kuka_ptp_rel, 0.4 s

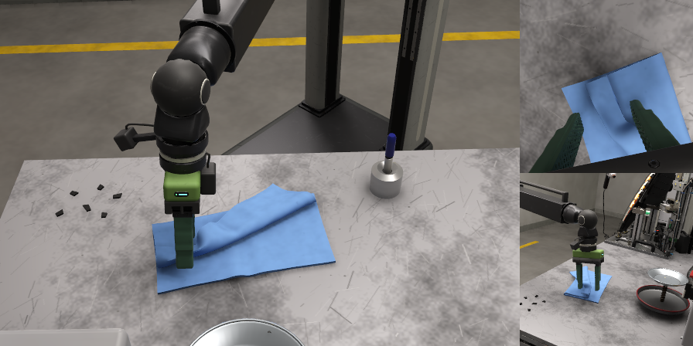R joints -29 349 -1 -79 70, 859 439 37, 18 8 -98, -65 -74 -18, 60. Torso joints 638. Camera 1201 975 756, -50 -54 -68, -71 71 -4

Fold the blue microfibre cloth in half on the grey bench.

SET_torso({t1 10.6})
